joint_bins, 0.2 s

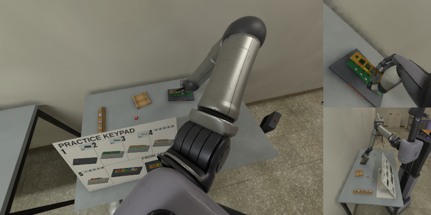R joints 156 60 -45 111 1 26 -26, 317 -509 47, 2 2 -100, 67 -75 0, 13, tips 14 20 91, 14 55 92, 5 37 58, -8 35 52. Torso joints 839. Base. Head -50 60. Camera 94 -55 675, 33 -38 -86, -76 -65 0

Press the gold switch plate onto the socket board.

127 143 126 118 108 128 145 37 128 128 128 128 128 128 128 128 128 128 128 128 128 128 128 128 128 128
